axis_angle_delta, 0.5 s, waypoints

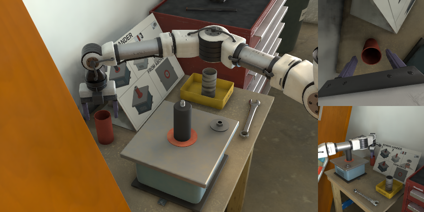R 893 94 113, 0 0 -100, -82 -58 0, 83. Base. Camera 250 823 877, 40 -69 -61, -88 -48 -3

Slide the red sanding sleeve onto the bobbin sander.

position: 0.0 -0.1 -3.6
base: 0.0 0.0 0.0
